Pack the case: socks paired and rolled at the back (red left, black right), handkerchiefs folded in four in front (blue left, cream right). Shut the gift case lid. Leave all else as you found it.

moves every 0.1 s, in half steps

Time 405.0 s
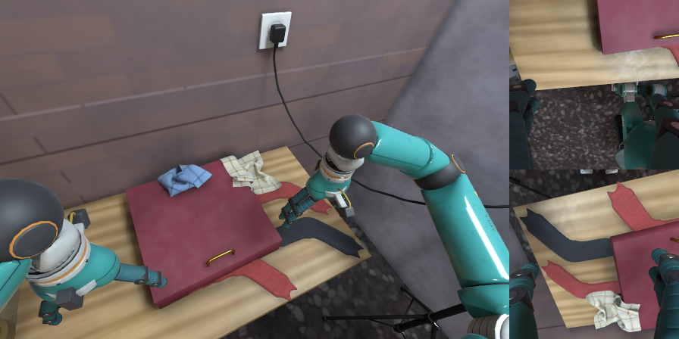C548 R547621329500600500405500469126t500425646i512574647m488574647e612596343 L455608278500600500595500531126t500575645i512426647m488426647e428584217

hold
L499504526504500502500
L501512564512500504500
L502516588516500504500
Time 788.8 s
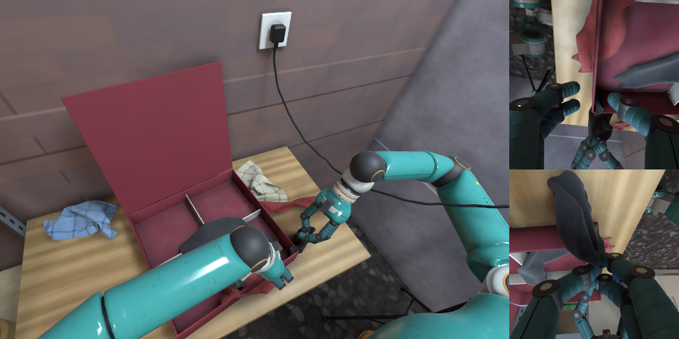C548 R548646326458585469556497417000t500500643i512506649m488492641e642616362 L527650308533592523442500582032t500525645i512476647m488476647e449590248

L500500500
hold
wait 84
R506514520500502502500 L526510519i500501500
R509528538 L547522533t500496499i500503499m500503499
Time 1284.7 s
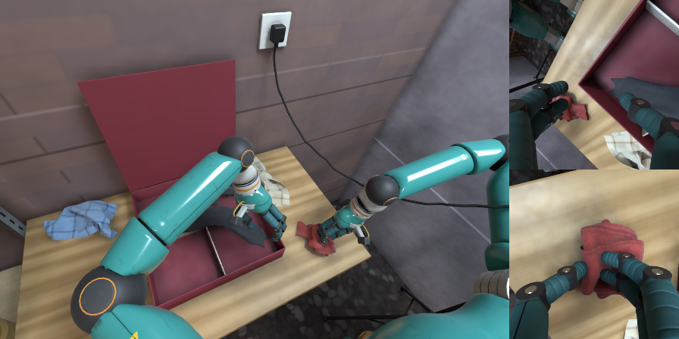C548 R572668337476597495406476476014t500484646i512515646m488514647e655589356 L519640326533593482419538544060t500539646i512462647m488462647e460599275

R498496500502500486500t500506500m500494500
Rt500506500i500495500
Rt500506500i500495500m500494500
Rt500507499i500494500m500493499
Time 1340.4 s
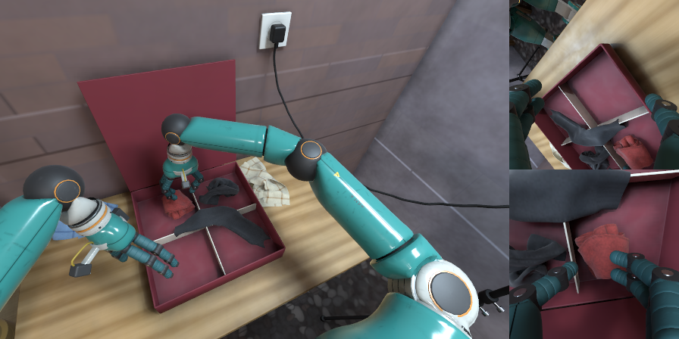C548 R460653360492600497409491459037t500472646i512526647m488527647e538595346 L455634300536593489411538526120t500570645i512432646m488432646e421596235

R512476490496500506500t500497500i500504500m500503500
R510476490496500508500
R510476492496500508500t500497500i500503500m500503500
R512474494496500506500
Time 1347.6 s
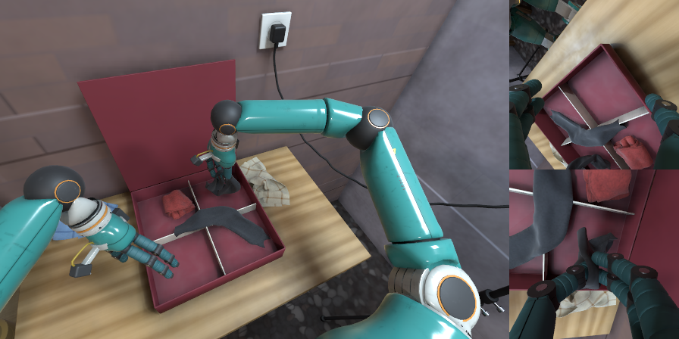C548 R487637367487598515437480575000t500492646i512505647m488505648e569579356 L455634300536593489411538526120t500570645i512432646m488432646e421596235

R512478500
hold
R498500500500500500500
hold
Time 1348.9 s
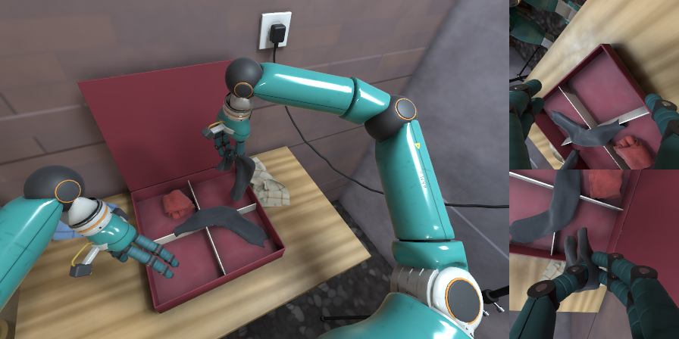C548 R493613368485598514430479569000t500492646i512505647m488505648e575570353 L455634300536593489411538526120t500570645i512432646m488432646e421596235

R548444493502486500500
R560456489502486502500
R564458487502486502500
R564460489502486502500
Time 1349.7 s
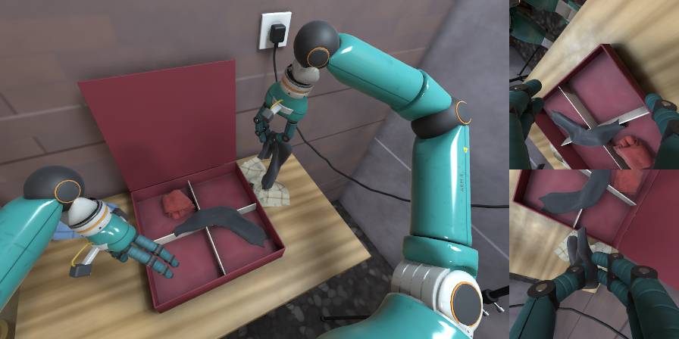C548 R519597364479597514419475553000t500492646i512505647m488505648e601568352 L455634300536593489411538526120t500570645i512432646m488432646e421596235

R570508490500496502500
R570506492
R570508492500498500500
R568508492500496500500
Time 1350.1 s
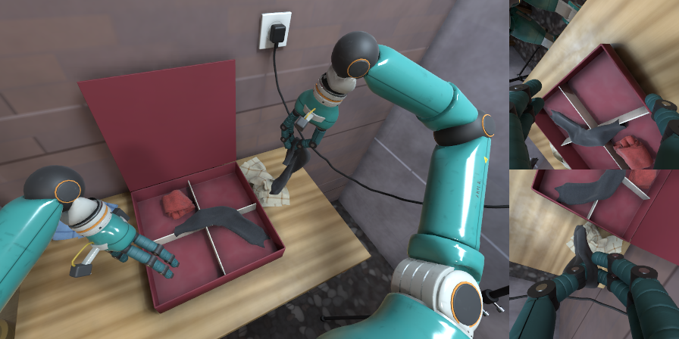C548 R535598361478597514418474551000t500492646i512505647m488505648e615573351 L455634300536593489411538526120t500570645i512432646m488432646e421596235

R566508491500496500500
R566508491500496500500
R564508491500496500500
R566510491500496500500
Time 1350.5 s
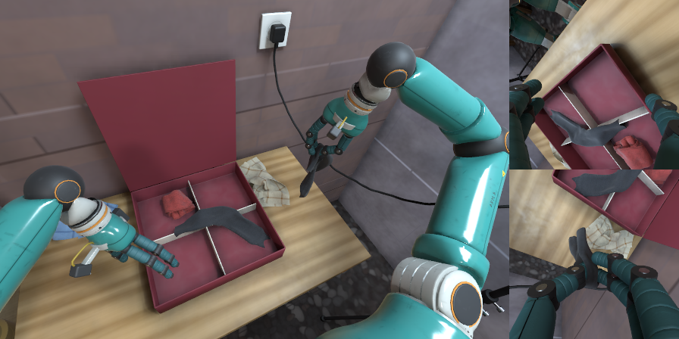C548 R549600359477596513417473548000t500492646i512505647m488505648e629579347 L455634300536593489411538526120t500570645i512432646m488432646e421596235

R566508491500496500500
R552506493
R524502497500498500500
hold
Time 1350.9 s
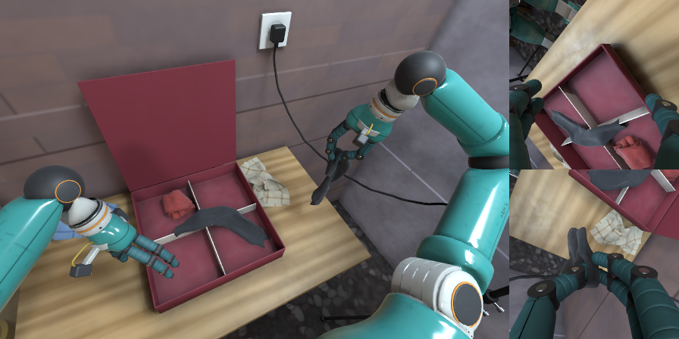C548 R560601358476596513416472546000t500492646i512505647m488505648e637584343 L455634300536593489411538526120t500570645i512432646m488432646e421596235

R498500500
hold
hold
hold
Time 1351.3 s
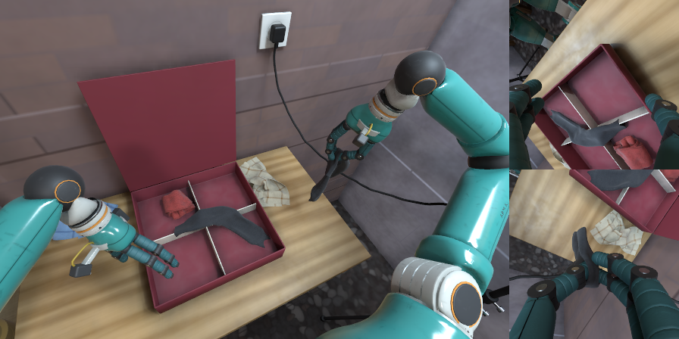C548 R559601358476596513416473546000t500492646i512505647m488505648e637583343 L455634300536593489411538526120t500570645i512432646m488432646e421596235

hold
hold
hold
hold
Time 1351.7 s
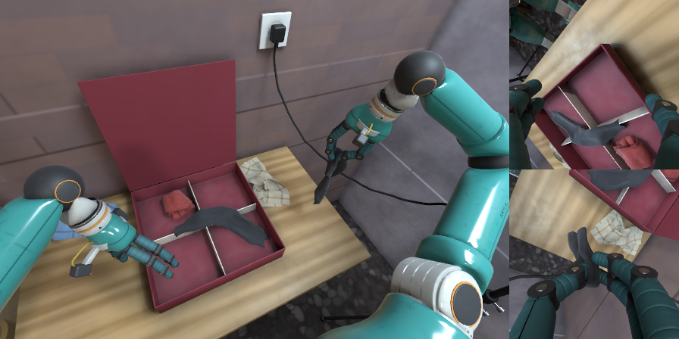C548 R559601358476596513416473546000t500492646i512505647m488505648e637583343 L455634300536593489411538526120t500570645i512432646m488432646e421596235

hold
hold
hold
hold
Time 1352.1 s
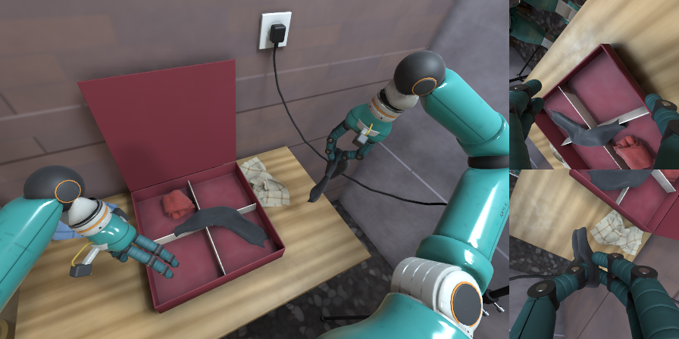C548 R559601358476596513416473546000t500492646i512505647m488505648e637583343 L455634300536593489411538526120t500570645i512432646m488432646e421596235

hold
hold
hold
hold
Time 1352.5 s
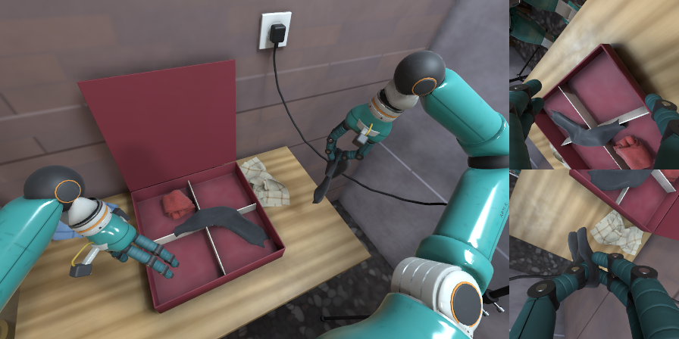C548 R559601358476596513416473546000t500492646i512505647m488505648e637583343 L455634300536593489411538526120t500570645i512432646m488432646e421596235

hold
hold
hold
hold
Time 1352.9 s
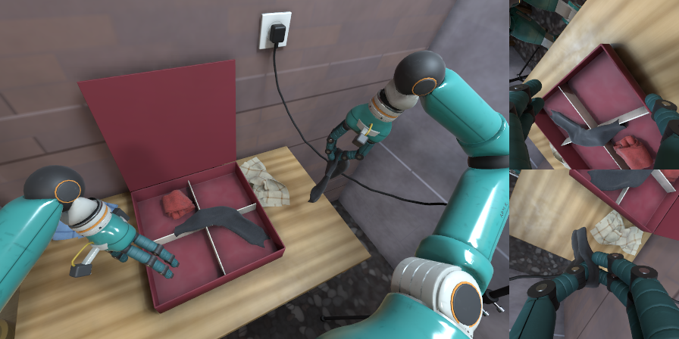C548 R559601358476596513416473546000t500492646i512505647m488505648e637583343 L455634300536593489411538526120t500570645i512432646m488432646e421596235

hold
hold
hold
hold
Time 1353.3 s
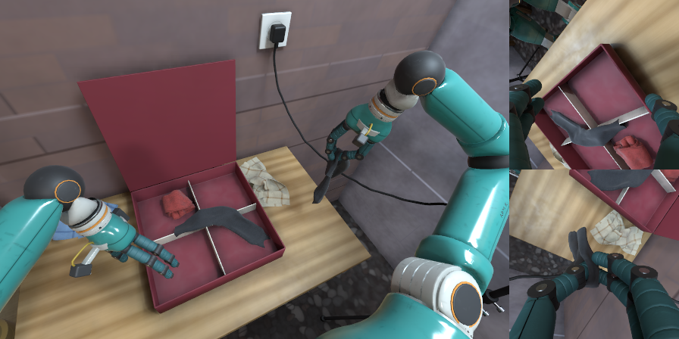C548 R559601358476596513416473546000t500492646i512505647m488505648e637583343 L455634300536593489411538526120t500570645i512432646m488432646e421596235

hold
hold
hold
hold
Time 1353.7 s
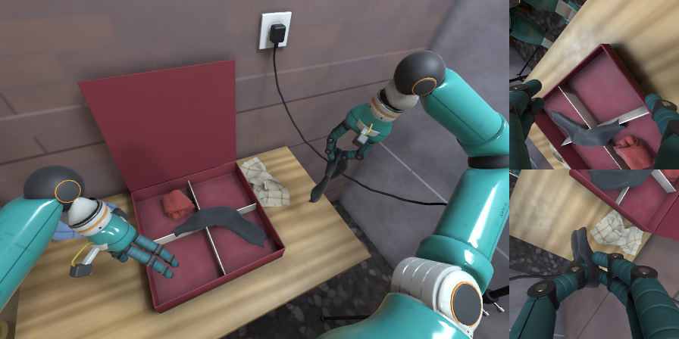C548 R559601358476596513416473546000t500492646i512505647m488505648e637583343 L455634300536593489411538526120t500570645i512432646m488432646e421596235

hold
hold
hold
hold
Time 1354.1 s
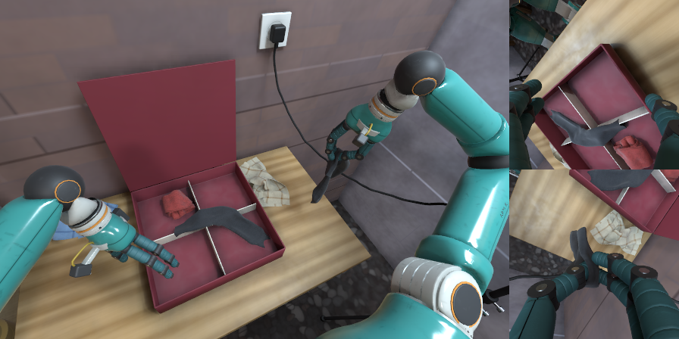C548 R559601358476596513416473546000t500492646i512505647m488505648e637583343 L455634300536593489411538526120t500570645i512432646m488432646e421596235

hold
hold
hold
hold
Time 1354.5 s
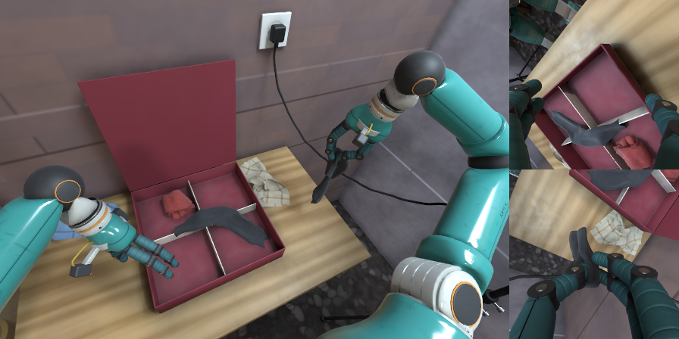C548 R559601358476596513416473546000t500492646i512505647m488505648e637583343 L455634300536593489411538526120t500570645i512432646m488432646e421596235

hold
hold
hold
hold
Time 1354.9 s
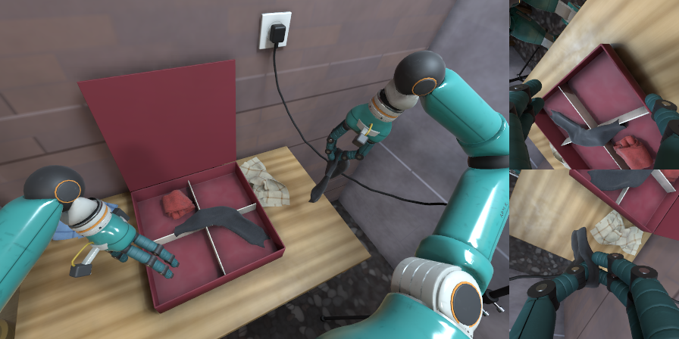C548 R559601358476596513416473546000t500492646i512505647m488505648e637583343 L455634300536593489411538526120t500570645i512432646m488432646e421596235

hold
B496496495
B488488484
B479481474
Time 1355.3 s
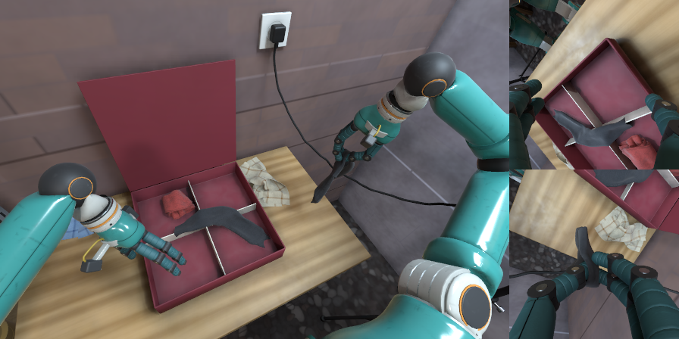C548 R567601357477596514417473549000t500492646i512505647m488505648e642583341 L461634303536592488412538529120t500570645i512432646m488432646e424596237

B474477468
B474477469
B480482476
B490491487
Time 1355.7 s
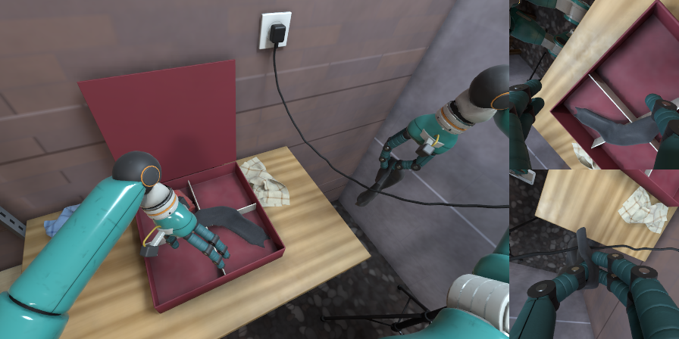C548 R591601354477596516421472555000t500492646i512505647m488505648e666583330 L481633308534593485414537536120t500570645i512432646m488432646e439596247

hold
hold
hold
hold
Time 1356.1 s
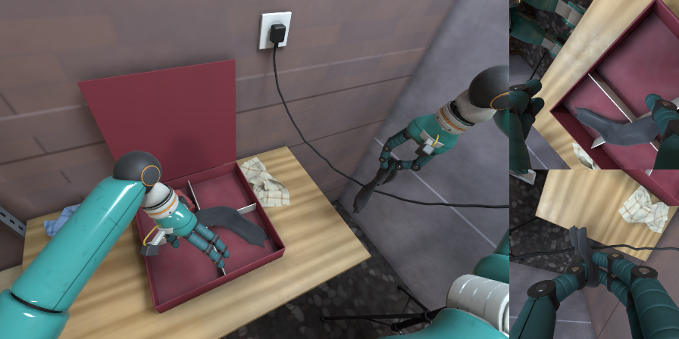C548 R591601354478596516421473555000t500492646i512505647m488505648e667583330 L481634308535593485415538536120t500570645i512432646m488432646e440596247

hold
hold
hold
hold
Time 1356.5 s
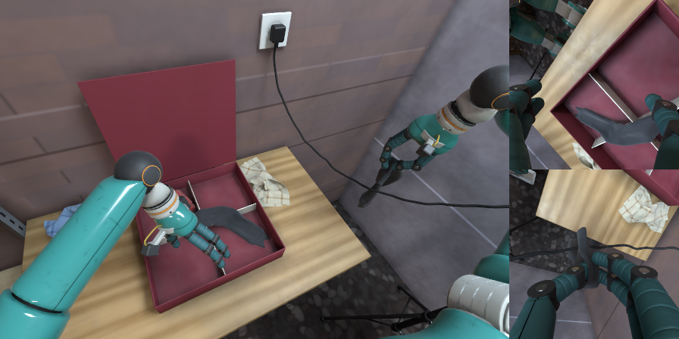C548 R592601354478596516421473555000t500492646i512505647m488505648e667583330 L481634308535593485415538536120t500570645i512432646m488432646e440596247

hold
hold
hold
hold
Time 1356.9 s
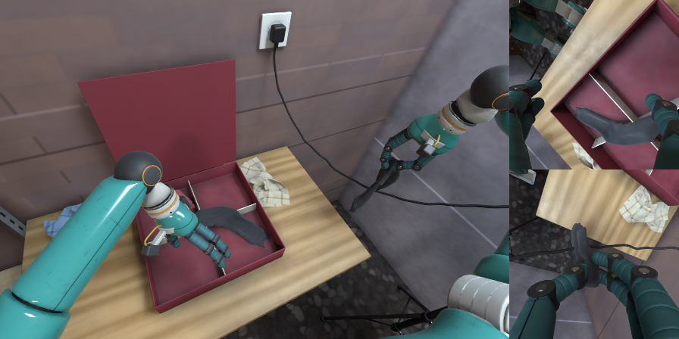C548 R592601354478596516421473555000t500492646i512505647m488505648e667583330 L482634308535593485415538536120t500570645i512432646m488432646e440596247

hold
hold
hold
hold
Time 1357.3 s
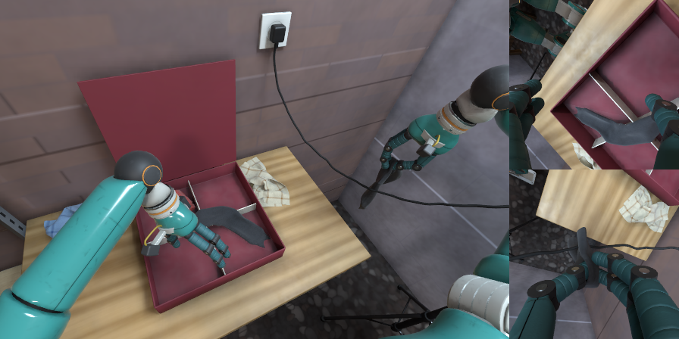C548 R592601354478596516421473555000t500492646i512505647m488505648e667583330 L482634308535593485415538536120t500570645i512432646m488432646e440596247

hold
hold
hold
hold
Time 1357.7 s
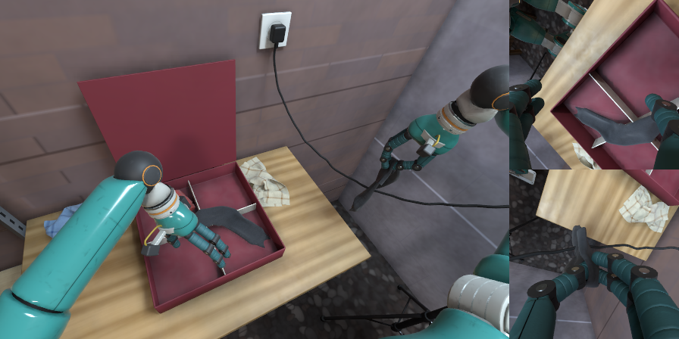C548 R592601354478596516421473555000t500492646i512505647m488505648e667583330 L482634308535593485415538536120t500570645i512432646m488432646e440596247

hold
hold
hold
hold
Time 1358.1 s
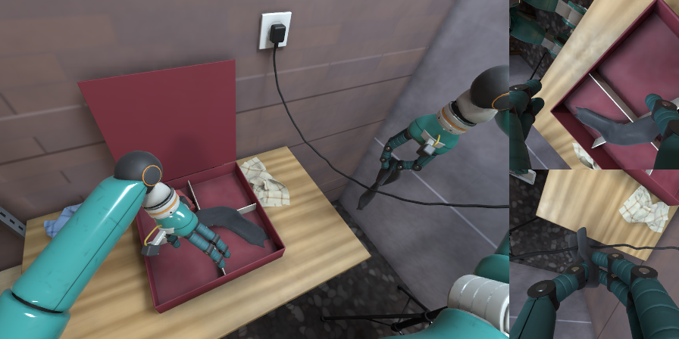C548 R592601354478596516421473555000t500492646i512505647m488505648e667583330 L482634308535593485415538536120t500570645i512432646m488432646e440596247

hold
hold
hold
hold
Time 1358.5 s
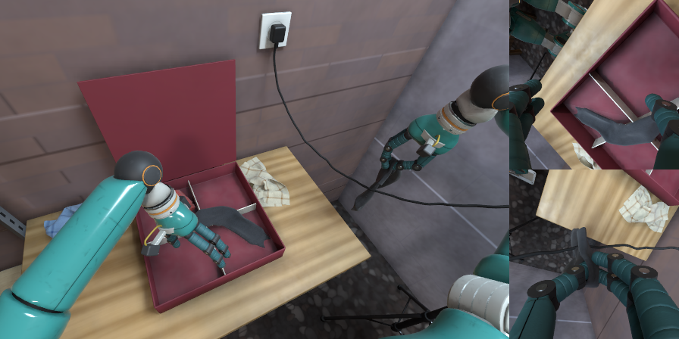C548 R592601354478596516421473555000t500492646i512505647m488505648e667583330 L482634308535593485415538536120t500570645i512432646m488432646e440596247

hold
hold
hold
hold
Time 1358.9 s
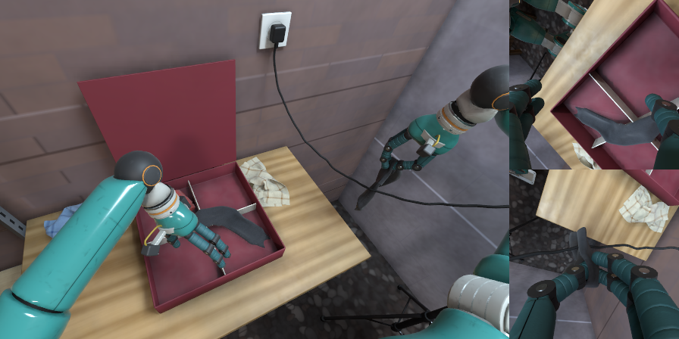C548 R592601354478596516421473555000t500492646i512505647m488505648e667583330 L482634308535593485415538536120t500570645i512432646m488432646e440596247

hold
hold
hold
hold
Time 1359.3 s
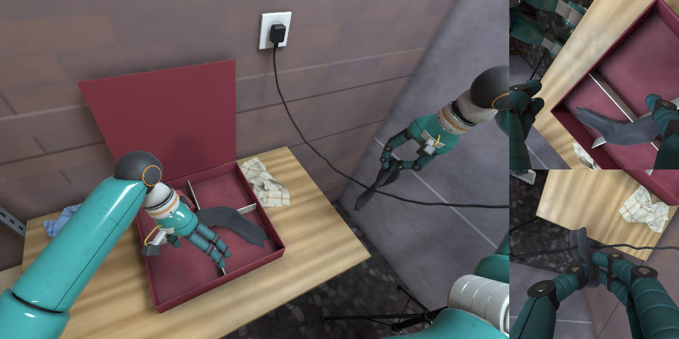C548 R592601354478596516421473555000t500492646i512505647m488505648e667583330 L482634308535593485415538536120t500570645i512432646m488432646e440596247

hold
hold
hold
hold
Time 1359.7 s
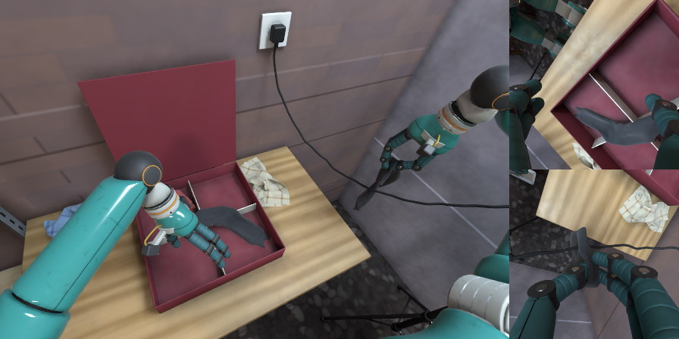C548 R592601354478596516421473555000t500492646i512505647m488505648e667583330 L482634308535593485415538536120t500570645i512432646m488432646e440596247

R494512514498500498500
R485524526496498496500
R481530532496498494500
R481528532496498494500
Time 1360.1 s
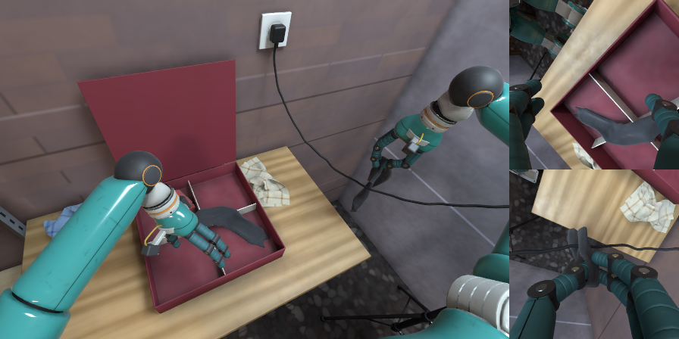C548 R589606359481597513420477555000t500492646i512505647m488505648e665583332 L482634308535593485415538536120t500570645i512432646m488432646e440596247

R481528532498498494500
R483526530498498496500
R483526528496498496500
R483528528496500496500
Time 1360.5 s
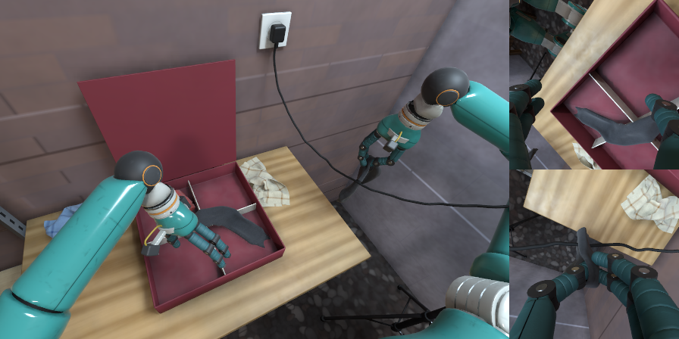C548 R585612365485598510418482555000t500492646i512505647m488505648e660582335 L482634308534593485415538536120t500570645i512432646m488432646e440596247

R490530520498500496500
R496532510498500496500
R498534506
R498536506500500498500
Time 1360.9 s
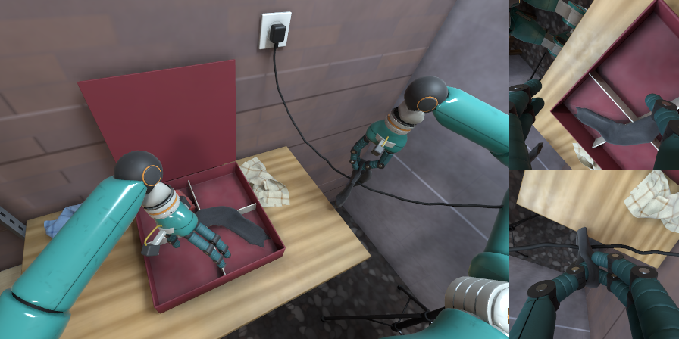C548 R584619368487599508418484555000t500492646i512505647m488505648e658583337 L482634308535593485415538536120t500570645i512432646m488432646e440596247

R500536504
R496534502498500498500
R484528492
R468520481498500498500
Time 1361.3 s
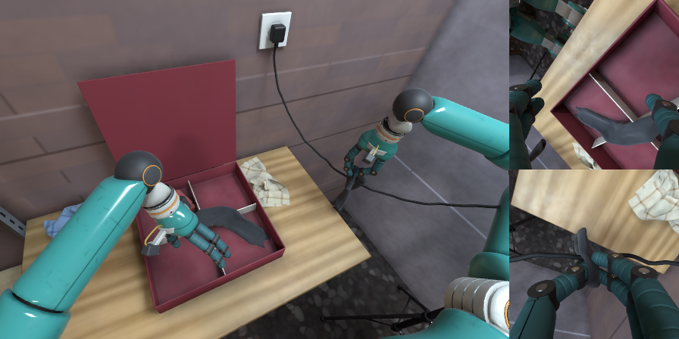C548 R582626367489599507418486555000t500492646i512505647m488505648e658584338 L482634308535593485415538536120t500570645i512432646m488432646e440596247

R463516475498500496500
R461516473
R461516473498500498500
R463516475
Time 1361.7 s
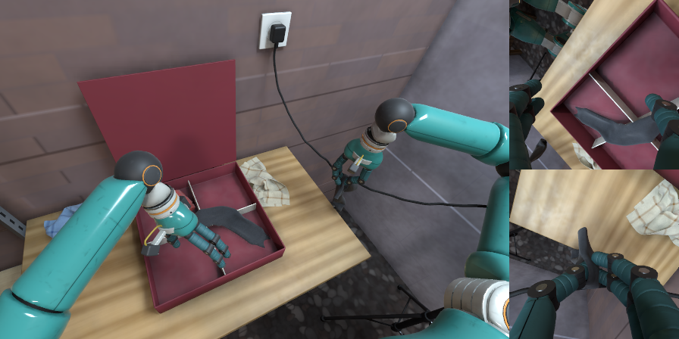C548 R574629362491599506418489556000t500492646i512505647m488505648e652583342 L482634308535593485415538536120t500570645i512432646m488432646e440596247

R467520475498498498500
R473524473496496496500
R477528473496496496500
R477528473498498496500
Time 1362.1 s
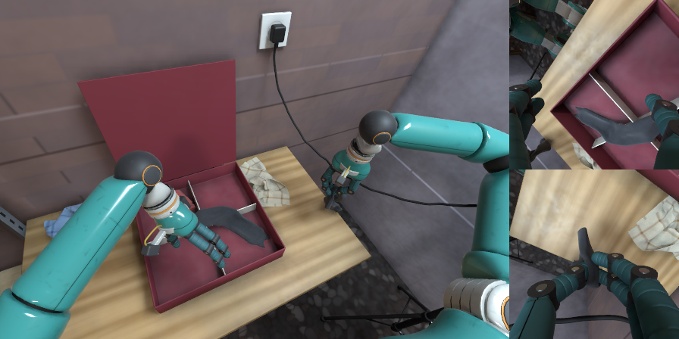C548 R567635355494600504416493554000t500492646i512505647m488505648e646583345 L482634308535593485415538536120t500570645i512432646m488432646e440596247

R477528473498498496500
R479524476498496498500
R488516484
hold
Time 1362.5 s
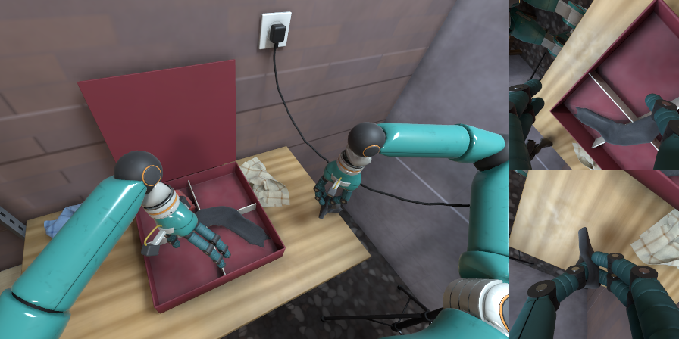C548 R564640351495600503415494552000t500492646i512505647m488505648e641583347 L482634308535593485415538536120t500570645i512432646m488432646e440596247

R500500500
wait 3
R498498500
hold
hold
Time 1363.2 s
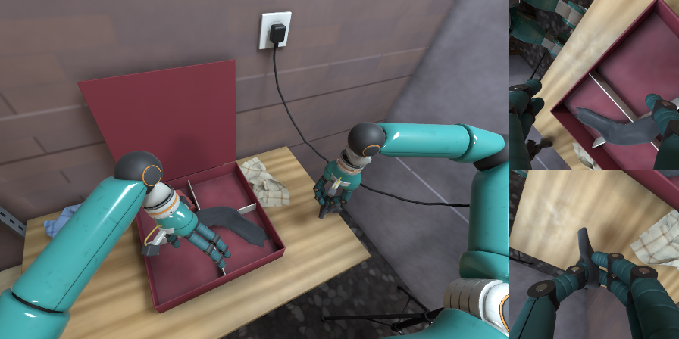C548 R563639351495600503415494552000t500492646i512505647m488505648e641583347 L482634308535593485415538536120t500570645i512432646m488432646e440596247

hold
R490506490498498498500
R482514480498494496500
R479518476498492496500
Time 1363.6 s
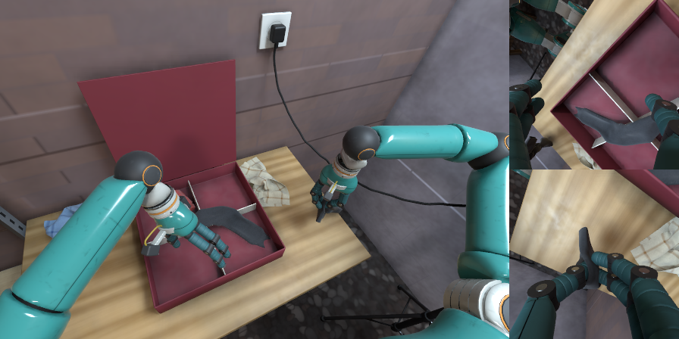C548 R561641348497600502414496550000t500492646i512505647m488505648e638584348 L482634308535593485415538536120t500570645i512432646m488432646e440596247

R481518476498494496500
R483516476498494498500e474496507
R481516476498492498500e474494505
R481518476498492498500
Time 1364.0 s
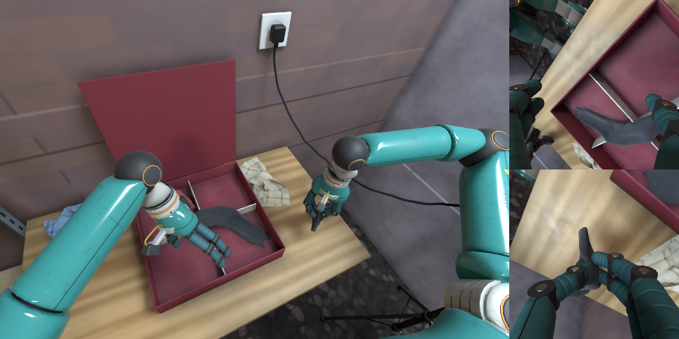C548 R557645343499600500411499545000t500492646i512505647m488505648e633583350 L482634308535593485415538536120t500570645i512432646m488432646e440596247

R483520476498494498500
R485520476500492498500
R491524472500490500500
R495526470500488500500
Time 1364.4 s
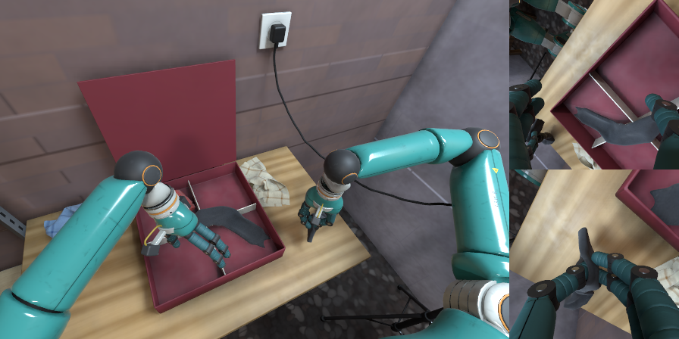C548 R554650337500600500408500540000t500492646i512505647m488505648e627584352 L482634308535593485415538536120t500570645i512432646m488432646e440596247

R495526472500488500500
R493526474498488500500
R493526476498488500500
R493526474500488500500
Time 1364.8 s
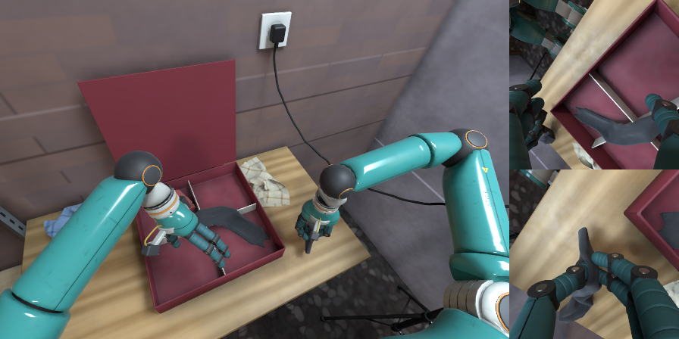C548 R553656331500600500405500531000t500492646i512505647m488505648e624586353 L482634308535593485415538536120t500570645i512432646m488432646e440596247

R495526472500488500500
R497526472500490500500
R501526472500490500500
R501528474500490500500
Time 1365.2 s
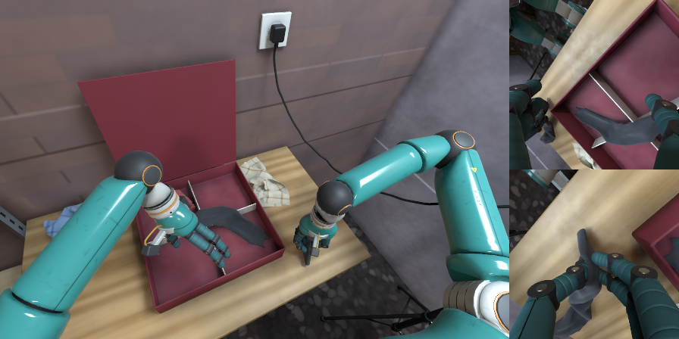C548 R552661325500600500403500523000t500492646i512505647m488505648e620588354 L482634308535593485415538536120t500570645i512432646m488432646e440596247

R501528474500490500500
R501528474500488502500e482506502
R501524476500490502500
R500514486500494500500
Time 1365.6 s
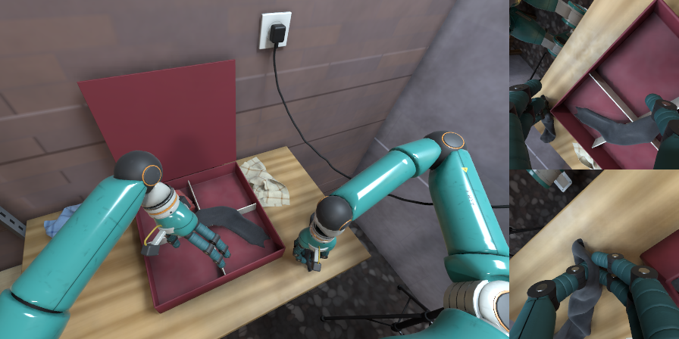C548 R552667320500600500401500516000t500492646i512505647m488505648e616590355 L482634308535593485415538536120t500570645i512432646m488432646e440596247

hold
R500500500
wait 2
R502506498t500511495i500493497m500491496
R504506498t500507497i500496498m500495497
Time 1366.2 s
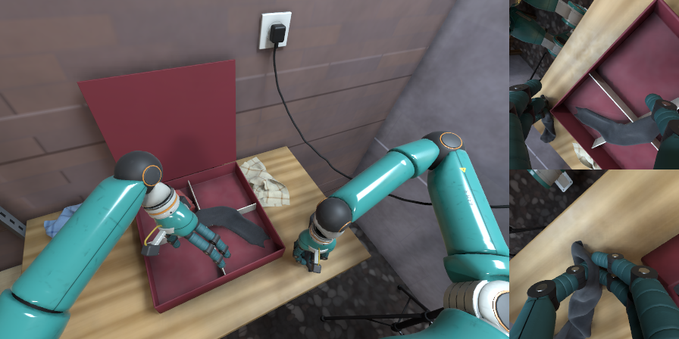C548 R552667320500600500401500515000t500492646i512505647m488505648e616591355 L482634308535593485415538536120t500570645i512432646m488432646e440596247

R504490500500498502500t500493499i500508500m500508499
R502470502500494504500t500498499i500503500m500503499
R500460502500492504500t500489499i500511499m500512499
R502460506500492504500t500496500i500504500m500505500
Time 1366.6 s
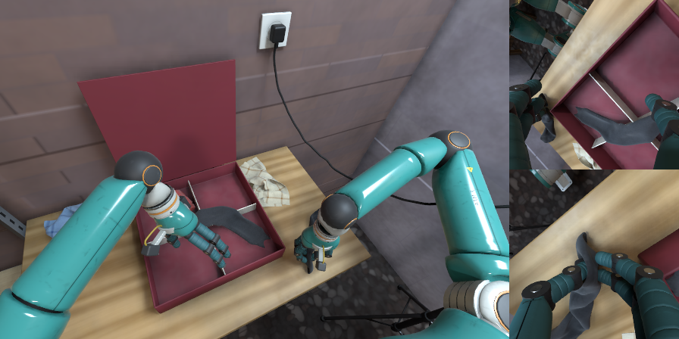C548 R553663320498600500401498512005t500488645i512510647m488510646e619589354 L482634308535593485415538536120t500570645i512432646m488432646e440596247

R512470522500486504500t500490500i500511500m500511500
R525480541500480506500t500496500i500505500m500504500
R531484549500476506500t500491500i500509500m500509500
R531486549500474506500t500496500i500504500m500504500
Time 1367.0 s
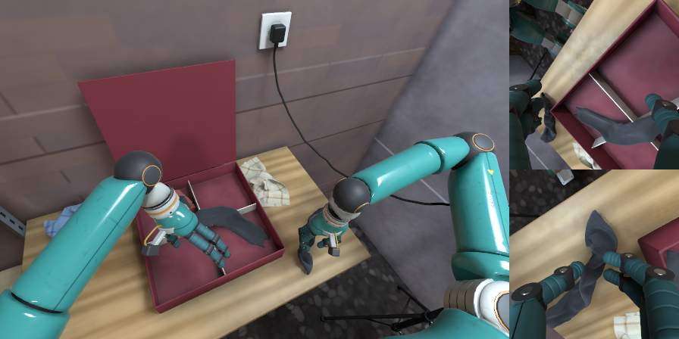C548 R557657327493600499400493498023t500479645i512519646m488519646e631588352 L482634308535593485415538536120t500570645i512432646m488432646e440596247

R529488549500474504500t500495500i500506500m500506500
R529486549500476504500t500497500m500504500
R529486547500476506500
R529488547500476506500t500498500i500502500m500502500
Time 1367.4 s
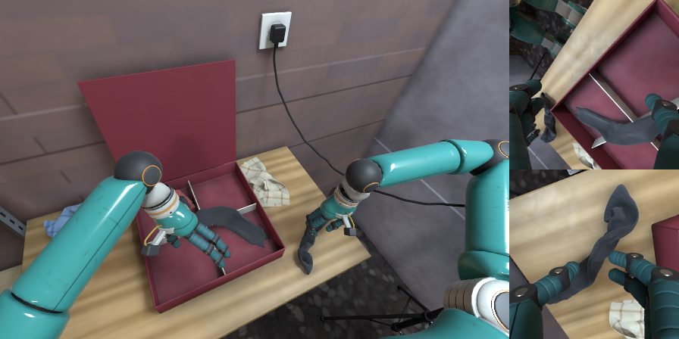C548 R562655336490599498402490482033t500475645i512524646m488524646e643589348 L482634308535593485415538536120t500570645i512432646m488432646e440596247

R531488547500474504500
R531490547500474504500
R527504547500476502500
R525518547500478498500
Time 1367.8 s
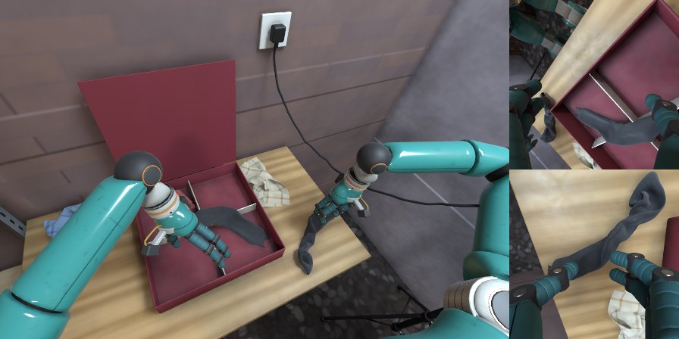C548 R569652347487599495408486464035t500473645i512526647m488526647e651590344 L482634308535593485415538536120t500570645i512432646m488432646e440596247

R525524547502478496500
R525524547502476498500
R525524547502476498500e504502498
R521520542502480498500
